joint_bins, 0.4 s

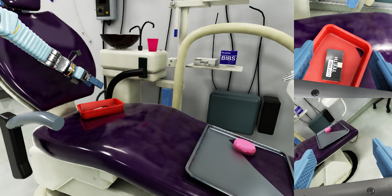R joints 12 -34 -29 129 52 58 100, 336 -357 780, 84 48 -24, 37 -84 -39, 94. L joints 32 12 -36 93 69 37 94, 416 718 635, 74 30 -60, 46 -88 13, 94. Torso joints 180. Camera 390 -187 856, 29 91 -31, 95 -30 2

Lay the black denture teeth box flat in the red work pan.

128 128 128 128 128 128 128 255 127 127 128 128 126 128 130 255 128
